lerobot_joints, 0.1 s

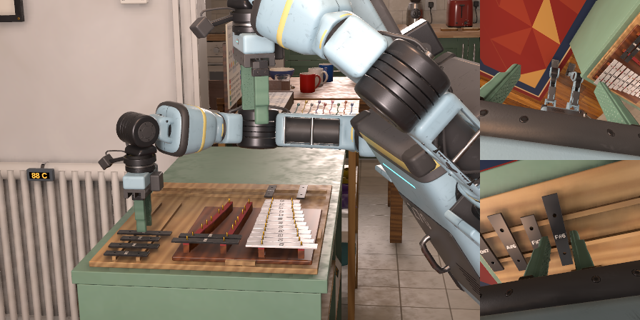R joints 121 35 -80 66 85 -99 48, 645 -292 44, -1 -1 -100, -31 -95 1, 30. L joints 165 25 -90 75 -54 115 -121, 471 146 366, 0 0 -100, 0 -100 0, 110. Torso joints 320. Base. Camera 679 1368 600, -14 -96 -25, -99 16 -3
{"right_j1.pos": 121.3, "right_j2.pos": 34.9, "right_j3.pos": -79.7, "right_j4.pos": 65.7, "right_j5.pos": 84.8, "right_j6.pos": -98.7, "right_j7.pos": 48.5, "right_grip.pos": 27, "left_j1.pos": 165.4, "left_j2.pos": 24.8, "left_j3.pos": -90.1, "left_j4.pos": 75.4, "left_j5.pos": -54.5, "left_j6.pos": 115.3, "left_j7.pos": -121.3, "left_grip.pos": 100, "t1.pos": 320.4, "forward.pos": 0.0, "left.pos": 0.0, "turn_left.pos": 0.0}

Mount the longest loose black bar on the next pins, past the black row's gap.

{"right_j1.pos": 120.4, "right_j2.pos": 35.0, "right_j3.pos": -79.7, "right_j4.pos": 65.9, "right_j5.pos": 84.4, "right_j6.pos": -97.9, "right_j7.pos": 48.5, "right_grip.pos": 27, "left_j1.pos": 165.4, "left_j2.pos": 24.8, "left_j3.pos": -90.1, "left_j4.pos": 75.4, "left_j5.pos": -54.4, "left_j6.pos": 115.3, "left_j7.pos": -121.3, "left_grip.pos": 100, "t1.pos": 320.4, "forward.pos": -0.1, "left.pos": -0.2, "turn_left.pos": 0.0}
